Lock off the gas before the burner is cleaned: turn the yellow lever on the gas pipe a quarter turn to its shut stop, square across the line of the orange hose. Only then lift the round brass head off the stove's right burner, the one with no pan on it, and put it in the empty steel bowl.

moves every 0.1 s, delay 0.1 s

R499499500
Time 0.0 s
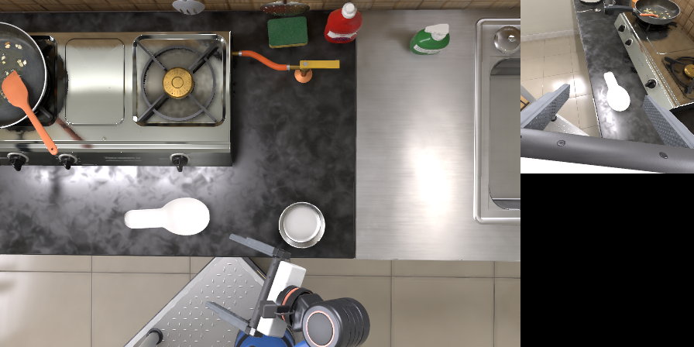C593 R463781205426565520533509594128

R499499500508493498500
R499498499522481494500
R499498499532471491500
R499498499538466490500
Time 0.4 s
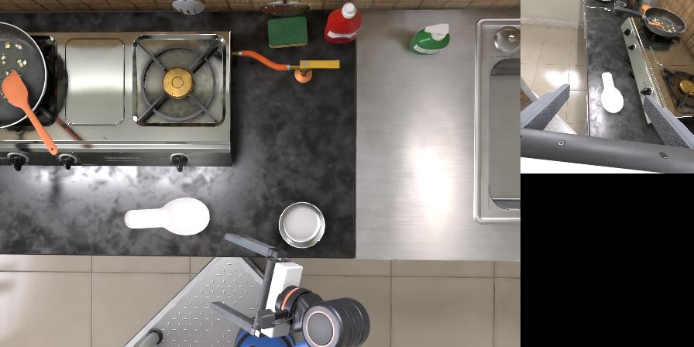C593 R463780204427565520509480598128

R499499500540464490500
R499499500541464489500
R499499500541464489500
R498498499541464489500
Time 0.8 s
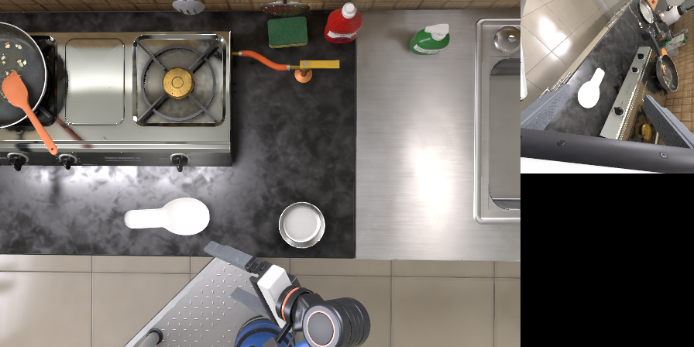C593 R463781205426565520453429552128

R499499499541464489500
R499499500540464489500
R499499500540464489500
R499498500541464489460
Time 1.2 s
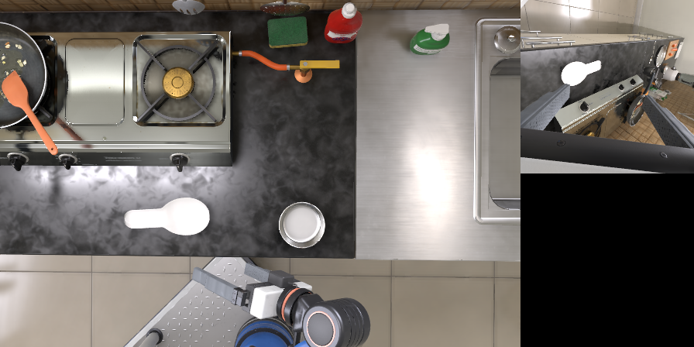C593 R463781205426565520433428485128

R504501507532472489460
R512505519518485489460
R518508529510493489500
R520510533509495487460
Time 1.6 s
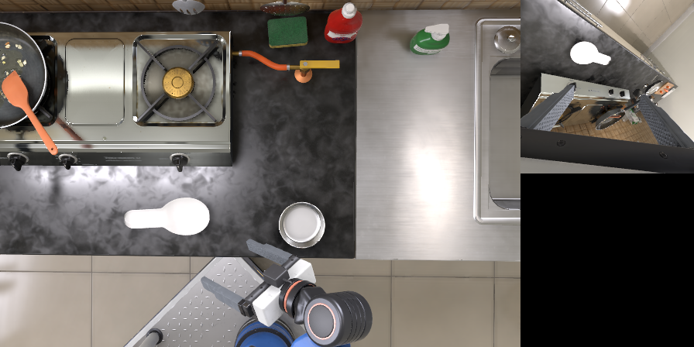C593 R468783212431569522433451445087

R521510534510495485460
R522509534510495484472
R523509534510495484500
R522509534511495484500
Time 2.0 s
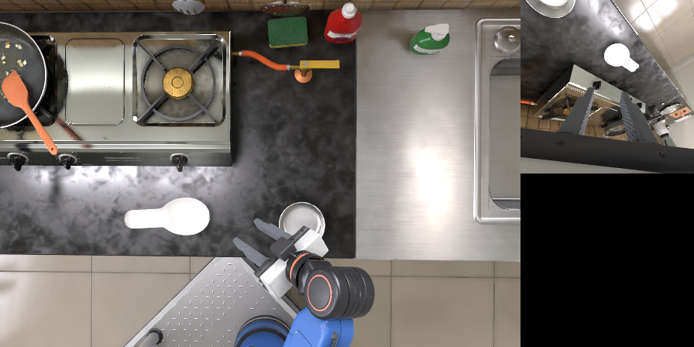C593 R478788226446580527429475434046

R522509534511495484500
R522509534511495484500
R522509535510495484500
R521508534510495484500
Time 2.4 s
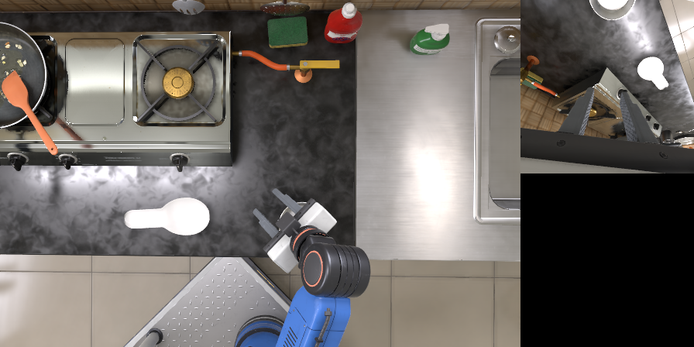C593 R488792241463586536432501426046

R522509535511495484500
R521508535511495484500
R521509535511494484500
R521509535511494484500
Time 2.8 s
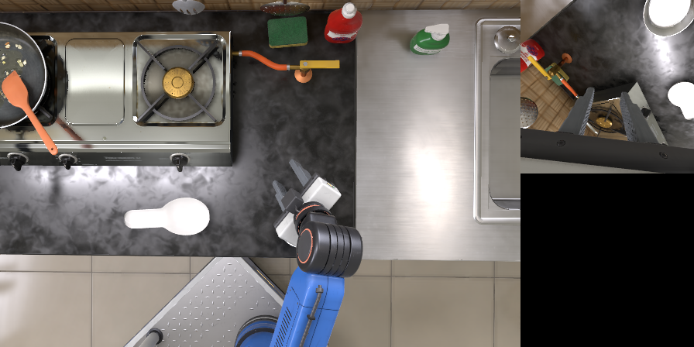C593 R498797258481586547444530423046

R521509535511495484500
R519509535512495484500
R518510535512495484500
R518510535511495485500
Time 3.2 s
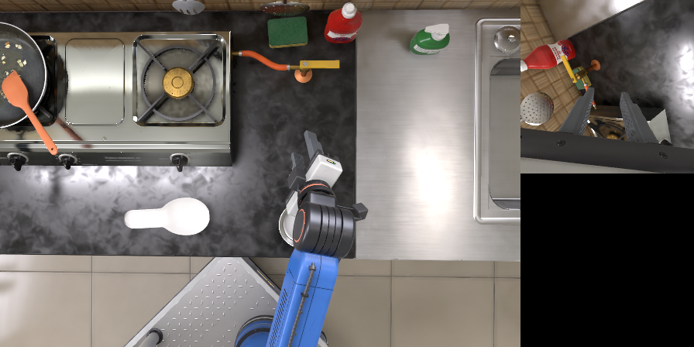C593 R506802271494581558458551425046

R518510535511495485500
R517511535511495484500
R515511535511495484500
R514513535511495484500
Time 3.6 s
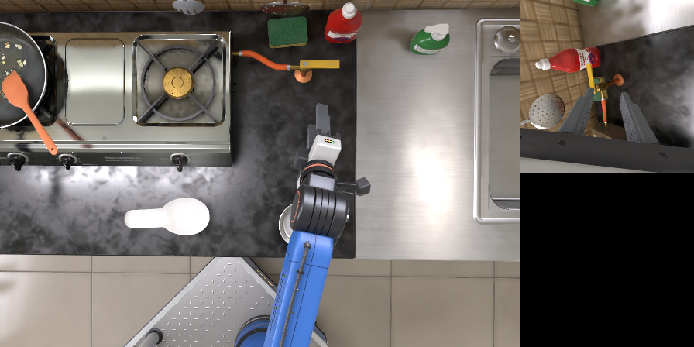C593 R514807287507572569478569431046

R512514534511495485500
R510515532511495486500
R507514527508496489500
R505512521505498494500
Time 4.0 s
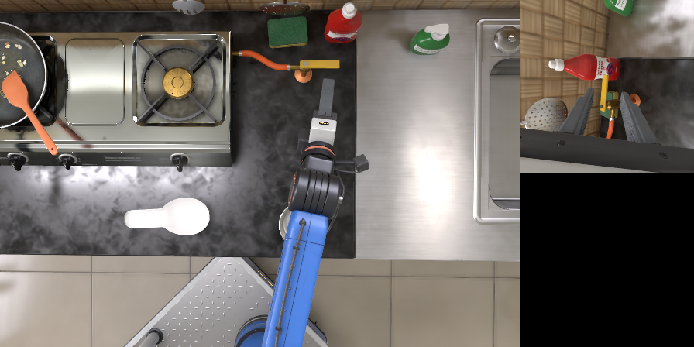C593 R518814300514560579498580440046

R502508513
R501502505
hold
hold
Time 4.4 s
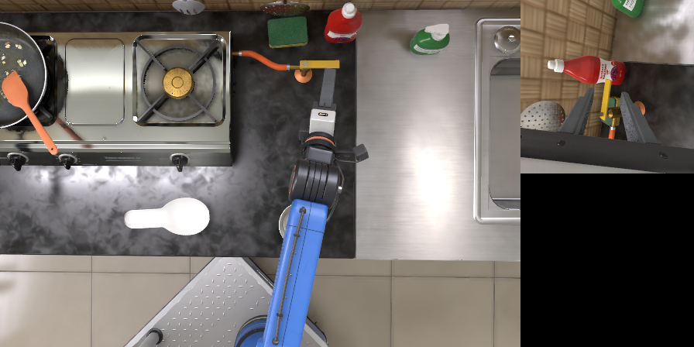C593 R519816304515558580499581441046

hold
hold
R499498499
R498497499
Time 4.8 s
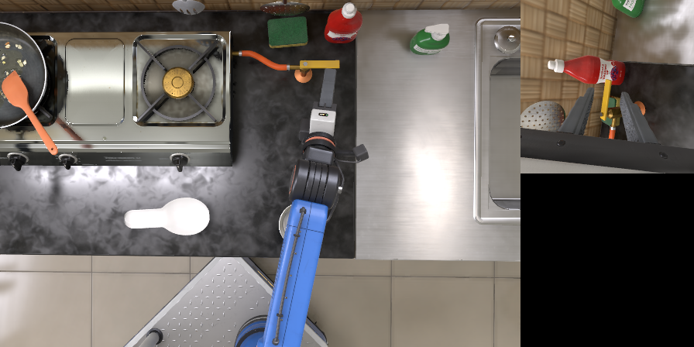C593 R519816304515558580499581441046

hold
R499497499
hold
hold
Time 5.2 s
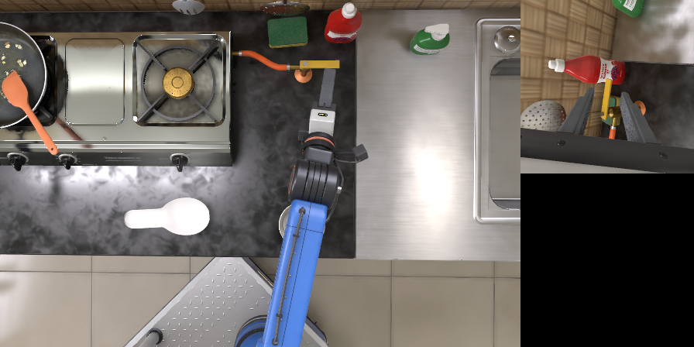C593 R519816304515558580499581441046

R501504506
R502510514
R503516522
R503517525501501499500
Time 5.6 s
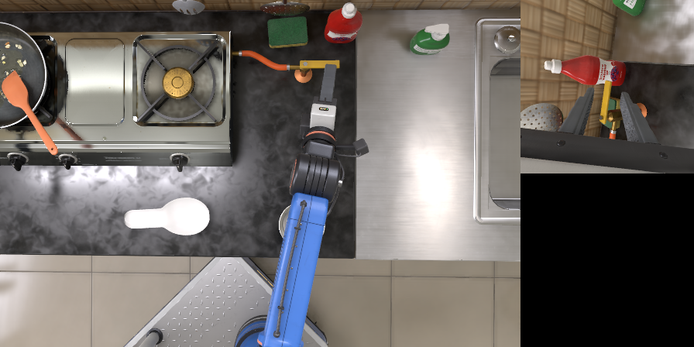C593 R520821311515558580499581441046

R503516522
R502511516
R501503508
hold
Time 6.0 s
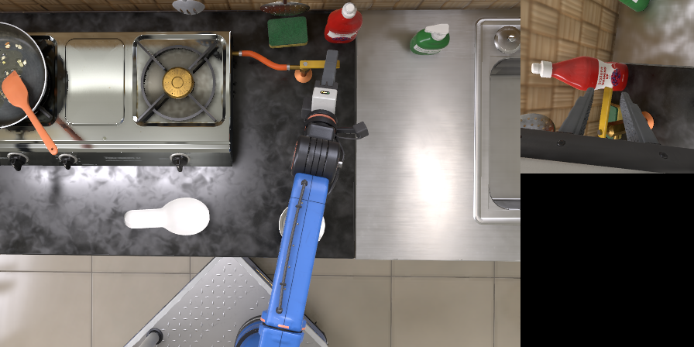C593 R521826317516558580499581441046

hold
R499498499500500500465
hold
hold
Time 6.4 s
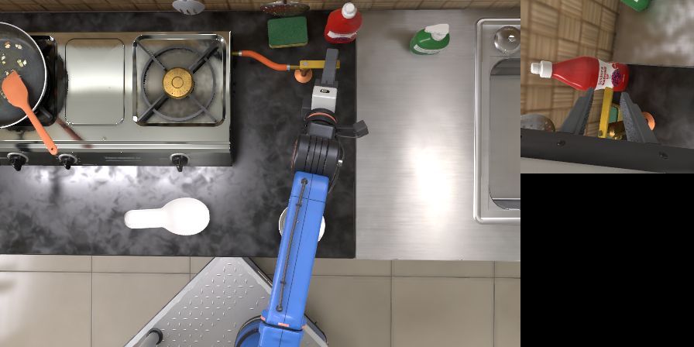C593 R521826317516558580499581441041

hold
hold
hold
R500498499
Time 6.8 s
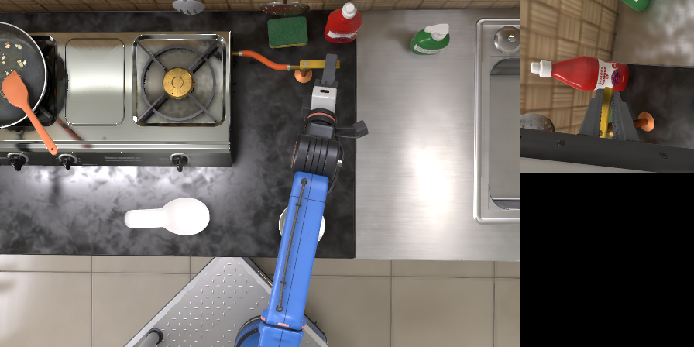C593 R521826317516558580499581441015

R500498496501503502500
R500497493501506504500
R499497489501510506500
R498497486501513509500
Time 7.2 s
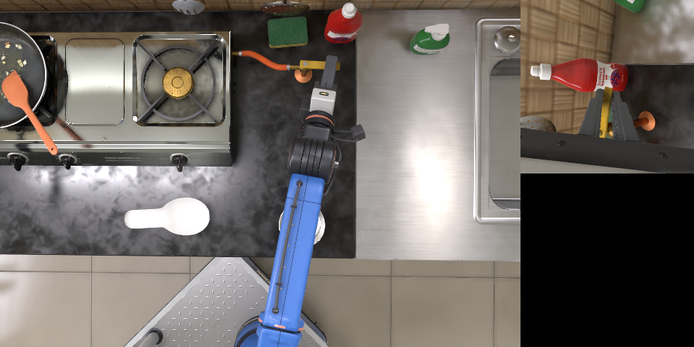C593 R521826315521557580491582444015

R496498485502515510500
R495498485503516510506
R493498485503516510500
R492498486503516511500
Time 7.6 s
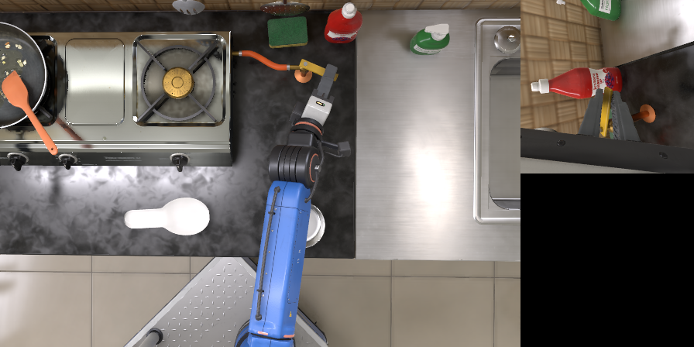C593 R519826309534556575466582454016

R490498487503515511500
R489498488504515511500
R489498490505515510500
R488498492506515510500
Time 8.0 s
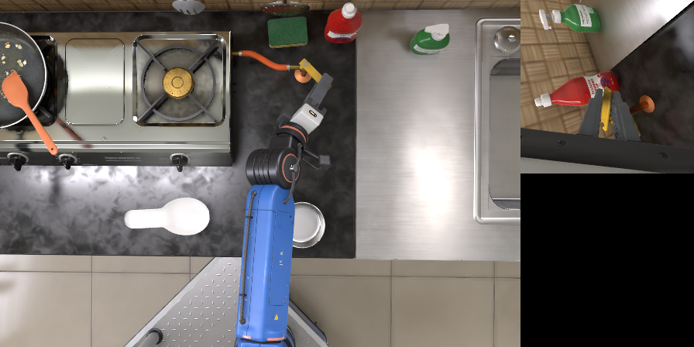C593 R516826305542558570449579466016

R488498494507515511500
R487498495507515511500
R487498496507515510490
R486498498507514510500
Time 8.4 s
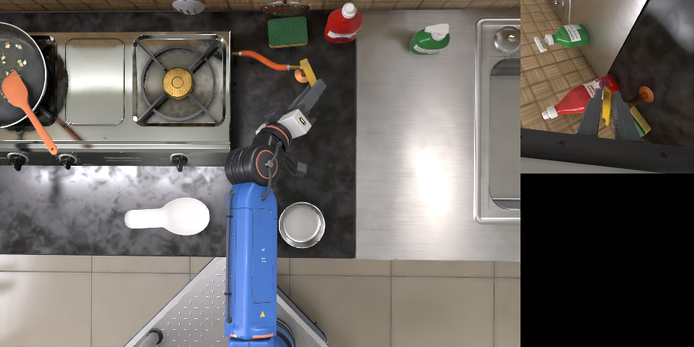C593 R512825302551558564434574486018

R488498500508514509504
R489498501507513508500
R492498501506511506500
R495498502504508503500
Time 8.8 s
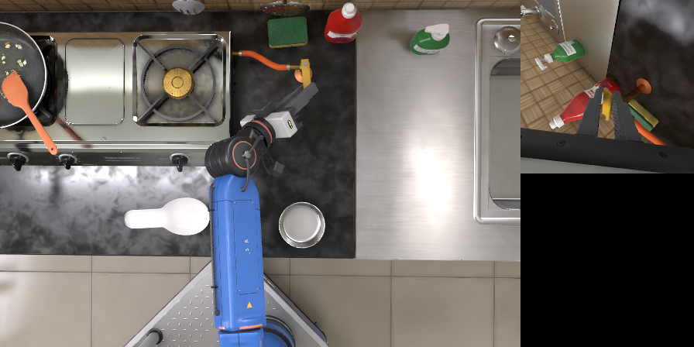C593 R508826301558559556427569503018

R498498502504504502500
hold
hold
hold
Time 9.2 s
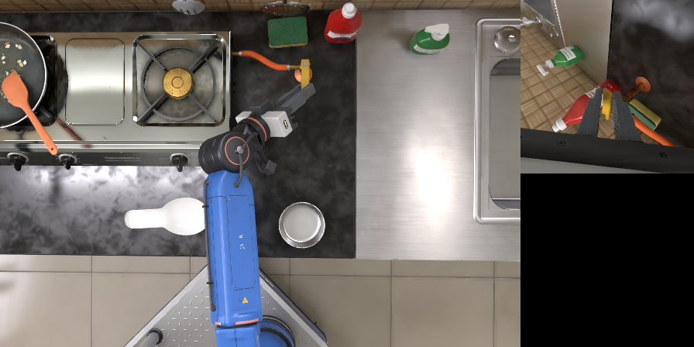C593 R507826301559558555427568507018

hold
R499498502502500501528
R499497502
R498496501
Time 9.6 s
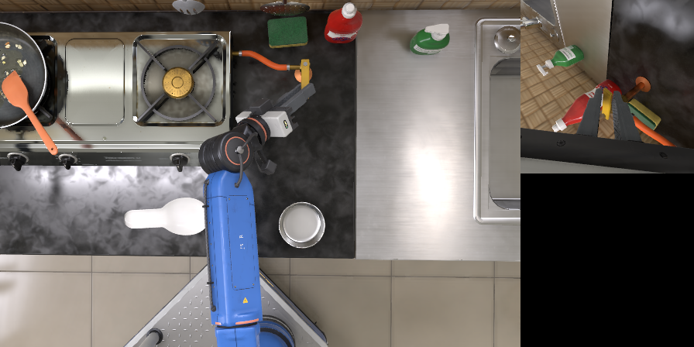C593 R507826301559559555427568507018

R497495499
R492490495
R487486489
R478480485501500502500
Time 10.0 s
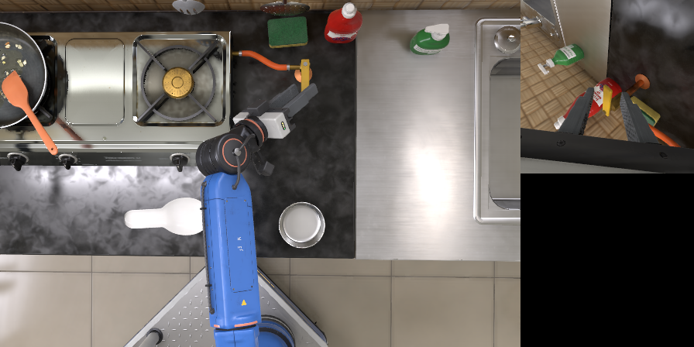C593 R504823299559558556426567508046

R469477484501499504540
R461477490502498509540
R457479497502498514520
R455483502502498517500
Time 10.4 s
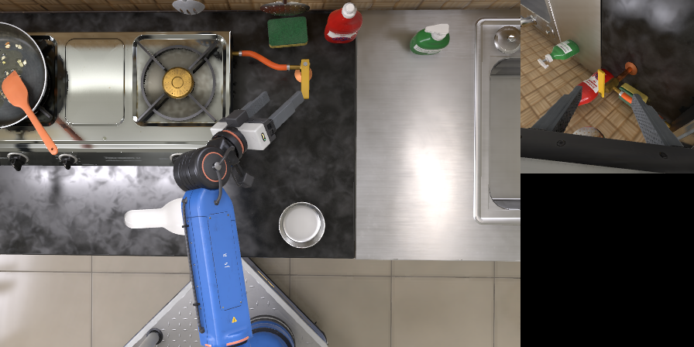C593 R489814296551563559419558508096

R453485505503498518500
R452490506503497518500
R451495506503497518500
R451498505503497518500
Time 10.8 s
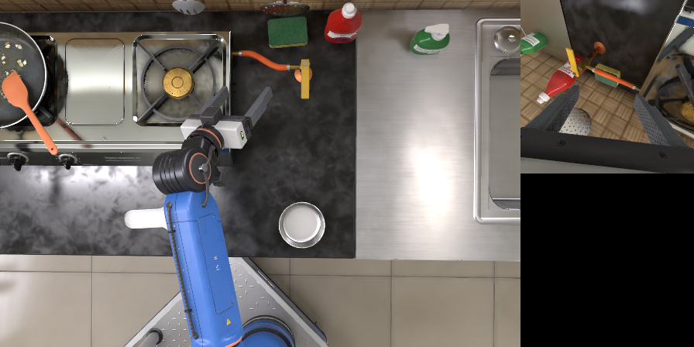C593 R469810298532571563407535507096

R451501505503497518500
R451504506503497518500
R452507506503497517500
R453509505502497515500
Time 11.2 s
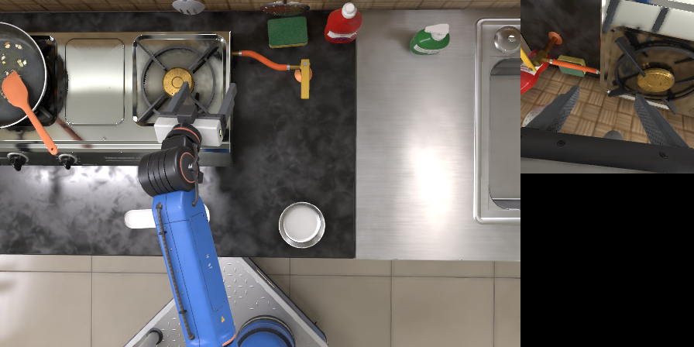C593 R448812301511574567401510505096

R456509504502497512500
R467508504501498507500
R478505502
R488502501
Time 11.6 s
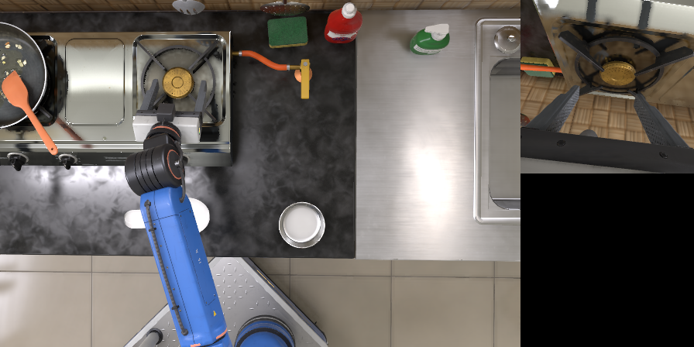C593 R434816303502574568400500503096

hold
hold
hold
hold
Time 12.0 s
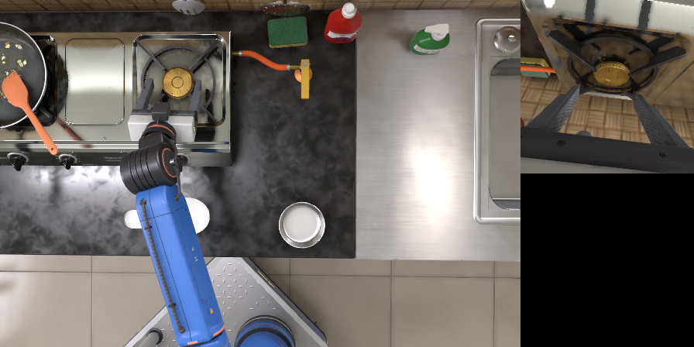C593 R433816303501574568400499503096

hold
R501497498
hold
hold
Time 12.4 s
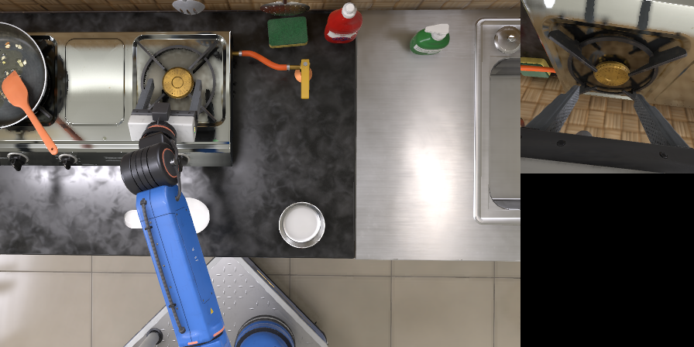C593 R433816303501574568400499503096

hold
R498506502
R497514506
R497522508
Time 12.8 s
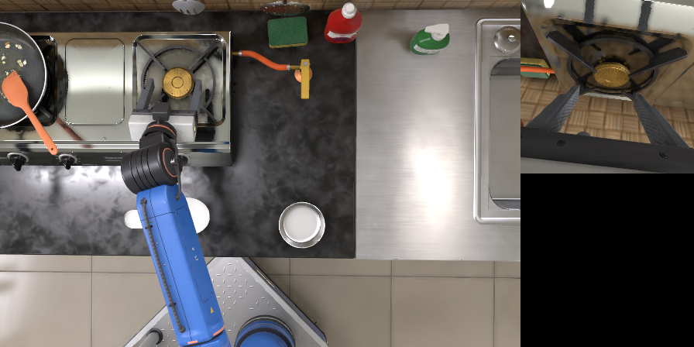C593 R432819304501574568400499503096

R497524508499499500500
R498519505
R499512501
R500506498
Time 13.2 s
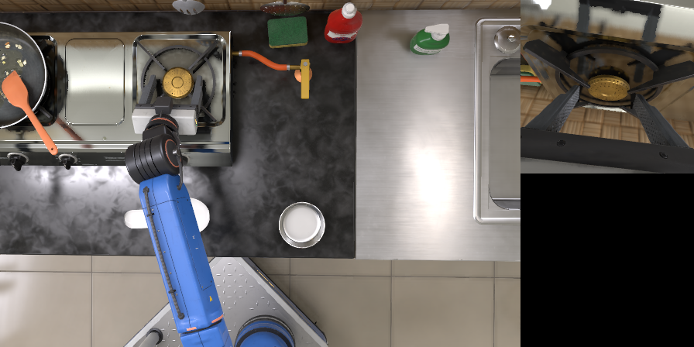C593 R432828307501574567400499502096

R500503499
hold
hold
R500498498500500500469
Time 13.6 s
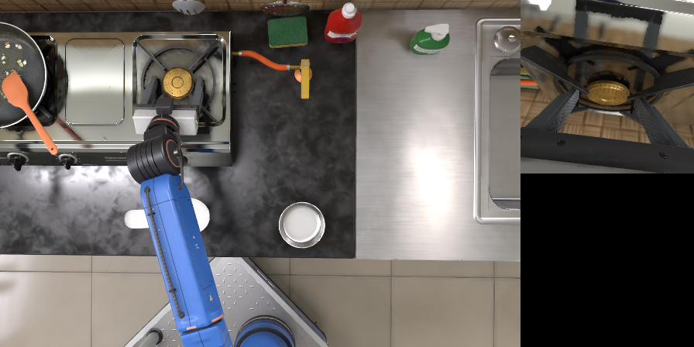C593 R432829307501574567400499502096

hold
hold
hold
hold
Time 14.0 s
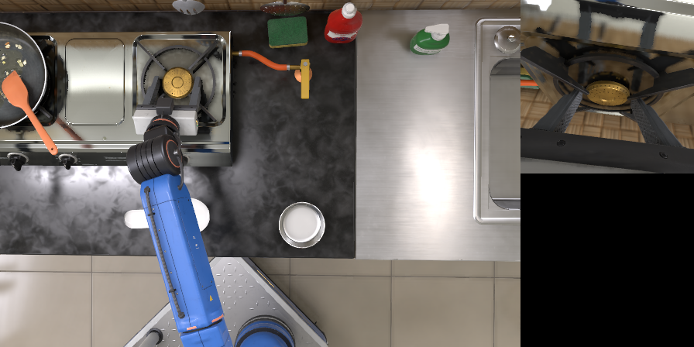C593 R432829307501574567400499502073

hold
hold
hold
hold
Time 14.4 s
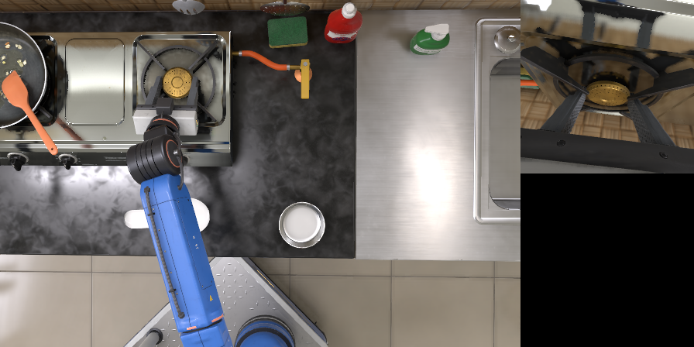C593 R432829307501574567400499502073

hold
R500489499
R500480499
R500473498
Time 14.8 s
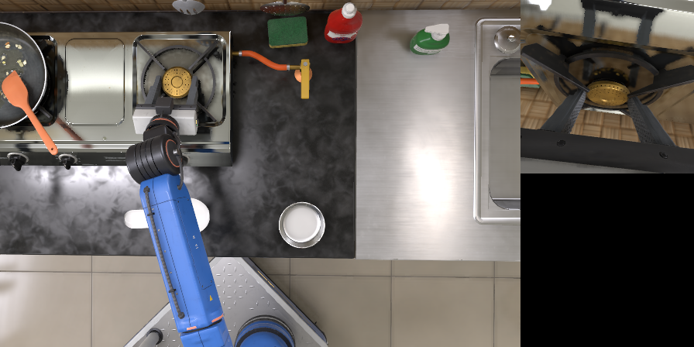C593 R432826307501574567400499502073

R502471496
R512472485500499498500
R524477473499497497500
R532485463497494495500
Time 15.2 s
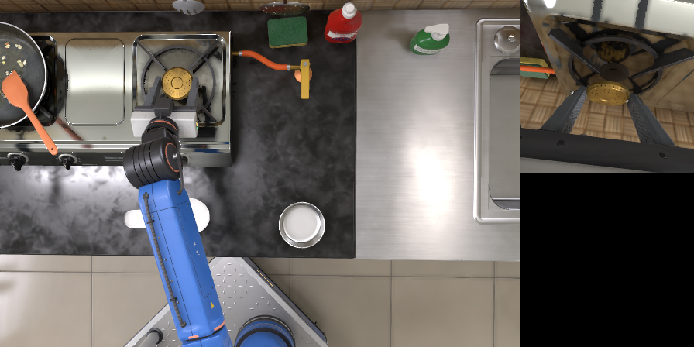C593 R438815299501575566400502499073

R535492459495491492500
R536497457494489489500
R536499457493487488500
R536501457492487488500
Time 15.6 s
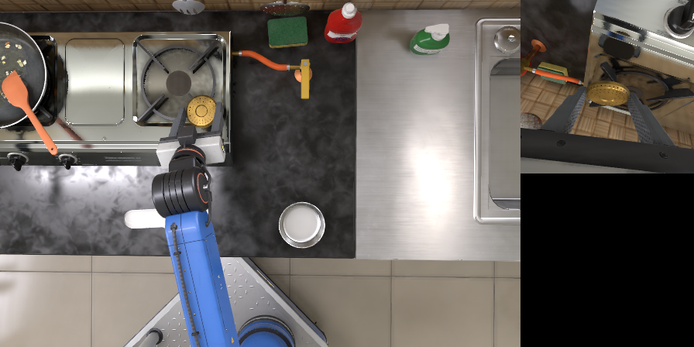C593 R452815284502579561403515483073

R537502457492487489500
R536503457493487488500
R537503458493488488500
R537504458492488488500
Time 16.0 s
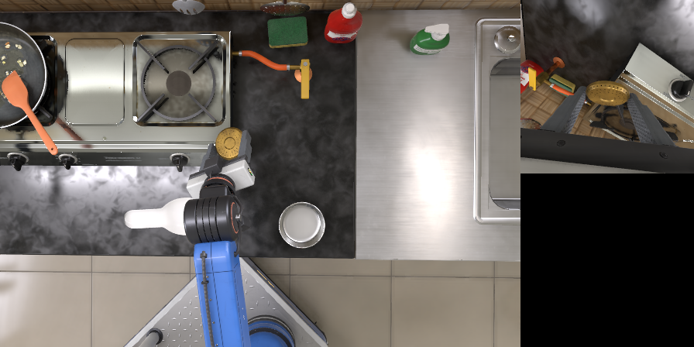C593 R467817266504585553411528463073

R537504458492487488500
R537504458492487488500
R537504458492487488500
R537505458493488488500
